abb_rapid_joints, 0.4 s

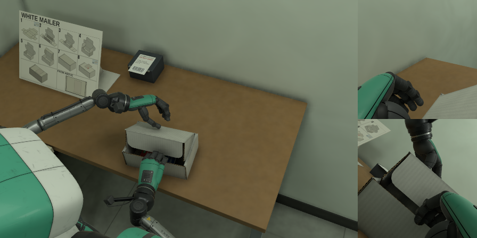R joints 25 33 -71 113 -47 -58 81, 454 7 65, 67 11 -74, 71 21 67, 29, tips 15 25 124, 21 70 125, 3 68 125, -13 70 122, -28 71 109. L joints 57 37 -60 83 88 -36 2, 582 28 147, -2 -55 -83, -84 46 -28, 24, tips 16 -28 125, 21 -67 125, 4 -66 125, -12 -67 121, -27 -69 109. Torso joints 336. Base. Camera -105 -395 1094, 58 30 -76, 40 -92 -6
T_ROB_R: MoveAbsJ [24.6,32.6,-70.8,112.6,-46.7,-58.2,81.3], vmax, fine, tool0;
T_ROB_R: g_MoveTo 28.7;
T_ROB_R: Set_thumb [14.8,25.1,124.4];
T_ROB_R: Set_index [21.0,69.6,125.2];
T_ROB_R: Set_middle [3.4,67.9,125.3];
T_ROB_R: Set_ring [-12.7,69.7,121.6];
T_ROB_R: Set_little [-27.5,71.1,109.3];
T_ROB_L: MoveAbsJ [56.6,36.8,-60.3,83.0,87.9,-36.3,2.3], vmax, fine, tool0;
T_ROB_L: g_MoveTo 23.8;
T_ROB_L: Set_thumb [15.5,-27.6,124.6];
T_ROB_L: Set_index [20.6,-66.5,125.3];
T_ROB_L: Set_middle [4.3,-66.3,125.1];
T_ROB_L: Set_ring [-12.5,-66.6,121.4];
T_ROB_L: Set_little [-27.3,-68.7,109.1];
Set_torso [336.4];
Set_base [0.0,0.0,0.0];

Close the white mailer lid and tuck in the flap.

T_ROB_R: MoveAbsJ [24.6,32.8,-70.6,113.3,-46.8,-58.3,81.2], vmax, fine, tool0;
T_ROB_R: g_MoveTo 28.1;
T_ROB_R: Set_thumb [15.0,24.9,124.4];
T_ROB_R: Set_index [21.1,67.2,124.7];
T_ROB_R: Set_middle [3.3,68.5,125.4];
T_ROB_R: Set_ring [-12.6,69.9,120.8];
T_ROB_R: Set_little [-27.6,71.3,109.3];
T_ROB_L: MoveAbsJ [53.8,38.5,-60.7,86.1,86.7,-34.3,3.0], vmax, fine, tool0;
T_ROB_L: g_MoveTo 24.3;
T_ROB_L: Set_thumb [14.8,-26.6,124.7];
T_ROB_L: Set_index [20.8,-67.1,125.2];
T_ROB_L: Set_middle [4.4,-65.4,125.1];
T_ROB_L: Set_ring [-12.5,-66.2,122.0];
T_ROB_L: Set_little [-27.3,-68.8,109.1];
Set_base [-0.1,0.2,0.0];
